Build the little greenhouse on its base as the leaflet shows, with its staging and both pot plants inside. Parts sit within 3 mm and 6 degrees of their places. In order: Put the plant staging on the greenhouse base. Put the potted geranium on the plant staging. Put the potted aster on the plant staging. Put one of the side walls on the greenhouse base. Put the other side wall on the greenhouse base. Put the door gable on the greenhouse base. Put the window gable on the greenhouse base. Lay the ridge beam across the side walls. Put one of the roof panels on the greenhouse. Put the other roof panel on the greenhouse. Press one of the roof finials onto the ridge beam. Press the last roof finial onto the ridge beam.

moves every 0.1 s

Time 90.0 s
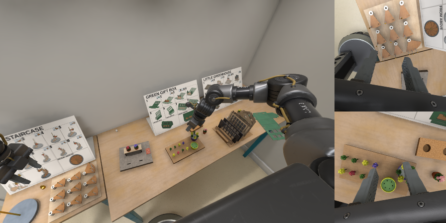C546 R537662374477596518559499581045e602568341 L375629292500600500503500600044e349540242 E480546

R570491518501513502500
R571493519501514502500
R571494519501513502500
R571494518500513503500
R570493519501512503500
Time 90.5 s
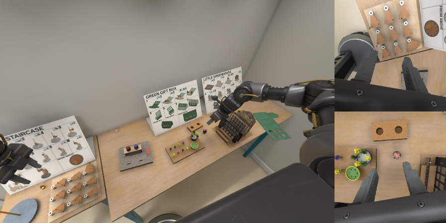C546 R572658384478595524576502565045e623565328 L375628292500600500503500600044e349540242 E480546

R569492519501512503500e524490478
R569492518501511502500
R569492517501511502500
R569493516501510502500
R567494515501509502500
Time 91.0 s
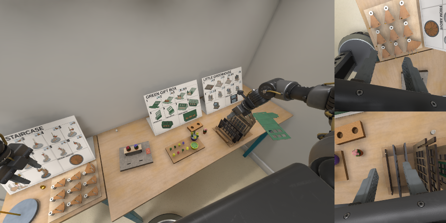C546 R605654392478593529586504551045e632561318 L375628292500600500503500600044e349540242 E480546

R558498514501506502500
R547502512501505501500
R526510508
R511515504
R501512502
